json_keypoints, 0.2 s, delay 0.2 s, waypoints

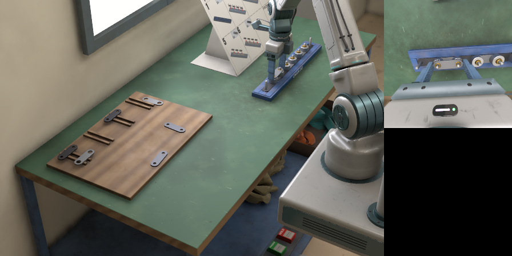R 447 -355 54, 0 1 -100, 1 -100 -1, 74. Base. Camera -254 1257 1058, 44 -69 -58, -85 -53 -2
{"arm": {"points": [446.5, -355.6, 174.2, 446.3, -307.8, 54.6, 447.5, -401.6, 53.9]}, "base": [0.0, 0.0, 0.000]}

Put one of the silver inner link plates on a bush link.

{"arm": {"points": [446.7, -355.1, 174.2, 445.6, -300.6, 54.5, 447.6, -408.4, 54.0]}, "base": [0.1, 0.0, 0.000]}
